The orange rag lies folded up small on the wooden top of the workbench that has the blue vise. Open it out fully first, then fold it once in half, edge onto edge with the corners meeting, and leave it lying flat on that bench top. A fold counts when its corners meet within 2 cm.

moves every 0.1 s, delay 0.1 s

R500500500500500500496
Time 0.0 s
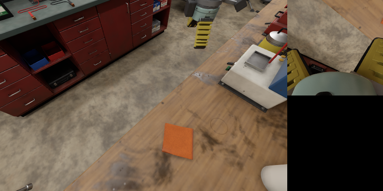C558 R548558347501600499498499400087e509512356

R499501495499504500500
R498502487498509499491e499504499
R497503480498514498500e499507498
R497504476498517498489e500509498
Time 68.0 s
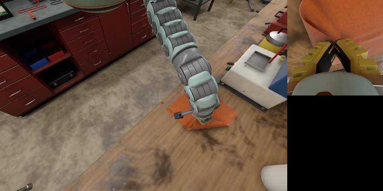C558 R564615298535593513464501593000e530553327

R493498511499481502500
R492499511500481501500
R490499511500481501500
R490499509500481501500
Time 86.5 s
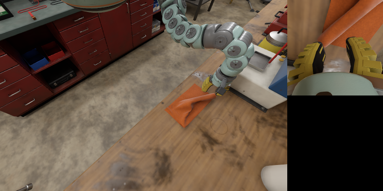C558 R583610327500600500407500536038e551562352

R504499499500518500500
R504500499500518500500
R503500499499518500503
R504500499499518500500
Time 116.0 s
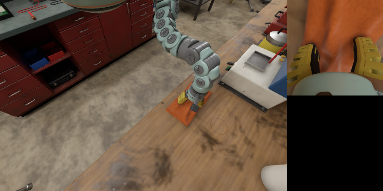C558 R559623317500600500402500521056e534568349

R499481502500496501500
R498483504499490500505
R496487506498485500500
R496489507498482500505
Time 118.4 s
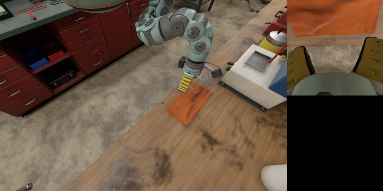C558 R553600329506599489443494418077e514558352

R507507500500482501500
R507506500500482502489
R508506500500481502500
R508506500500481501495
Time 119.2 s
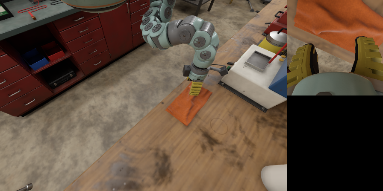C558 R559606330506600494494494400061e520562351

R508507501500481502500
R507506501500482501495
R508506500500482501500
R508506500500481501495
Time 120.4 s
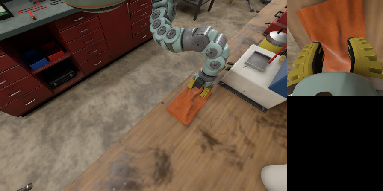C558 R569614330502600499569498428042e533566352

R506507500500482502500
R506507500500483502500
R504510500501490501500
R502514500
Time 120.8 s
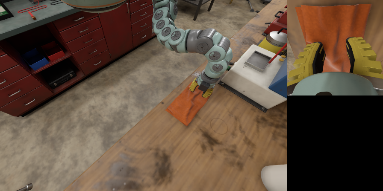C558 R572617330500600500585500447039e537567353

R501515500
R500513500499500500504
R499508501
R497503502500500500509
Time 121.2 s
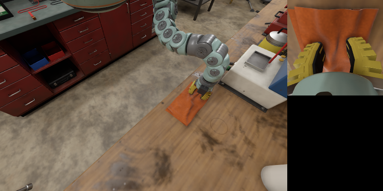C558 R572623330500600500585500448038e539570354

R496503502
R496503502500500500509
R497503502
R496503503500500501497
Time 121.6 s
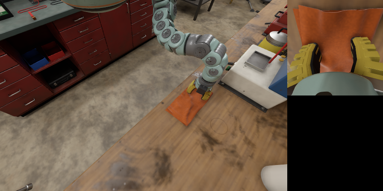C558 R571623330500600499585500448051e538570354

hold
hold
R498503501501501500500
hold
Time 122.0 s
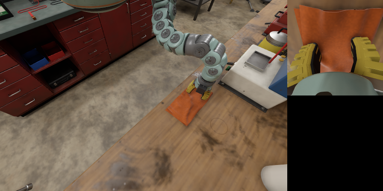C558 R571623331500600499585500448051e537570354

hold
hold
R498494502
R497486502
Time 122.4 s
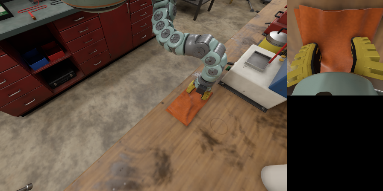C558 R571623331500600500585500447051e537570354

R497482500500503500500
R496483501500506500504
R494486502500511500500
R493489502500516499507
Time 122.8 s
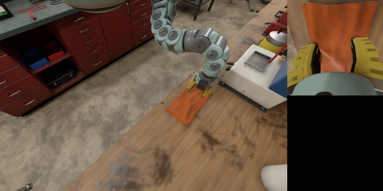C558 R569616331500600499582500443052e535567353

R492491502500519498500
R491492502500519498504
R490492503500518498500
R490492503500518499500
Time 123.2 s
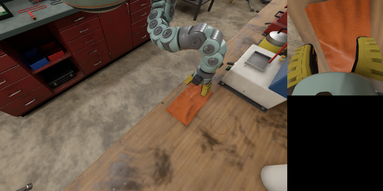C558 R566612332502600498564497423063e530566352

R490492503499518499500
R491492503500518498504e486494500
R490493502500518498500
R490492502500518499500
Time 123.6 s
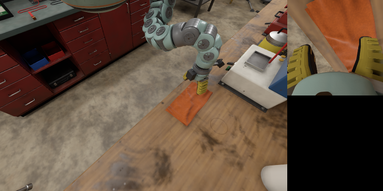C558 R562608333505600497542495409068e524564352

R490492503500518499500
R491492502499518499505
R491492502499518498500
R491491502500518498500
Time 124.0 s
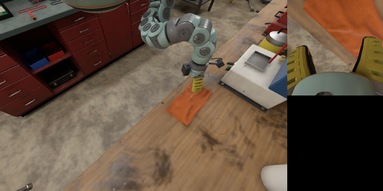C558 R557605334505600494517493402074e519562352

R490492503500519498500
R491492503500518499505
R491492503500518499500
R491491502499518498503
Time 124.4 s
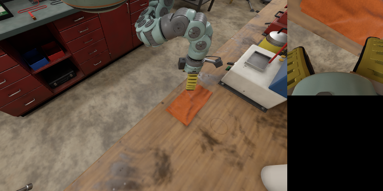C558 R553601336506600492490493401079e514559353

R490491502499518498500
R490492502500518499500
R491492502500518499500
R491492502500518498505
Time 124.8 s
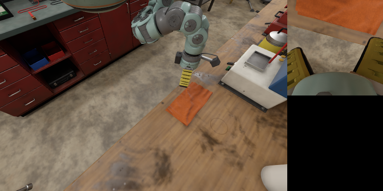C558 R549597336505599489464492407083e509556353

R491492503500518498500
R492493502500516499500
R495496501499510499500
R498498500
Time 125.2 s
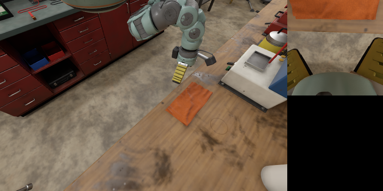C558 R546594337505599488443493418087e505552354

hold
R500500500
hold
hold
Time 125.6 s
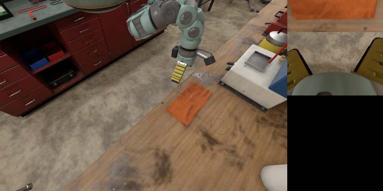C558 R545594337506599487442493419087e505552354

hold
hold
hold
hold
hold
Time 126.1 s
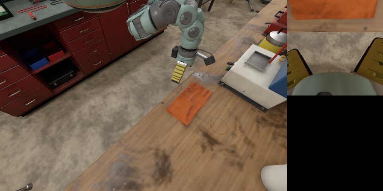C558 R545594337506599487442493419087e505552354

hold
hold
hold
hold
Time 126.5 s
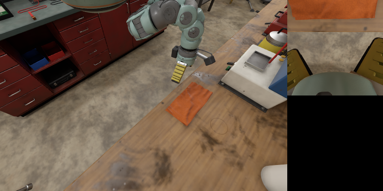C558 R545594337506599487442493419087e505552354

hold
hold
hold
hold
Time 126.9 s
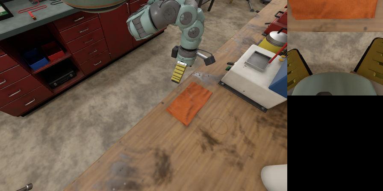C558 R545594337506599487442493419087e505552354

done
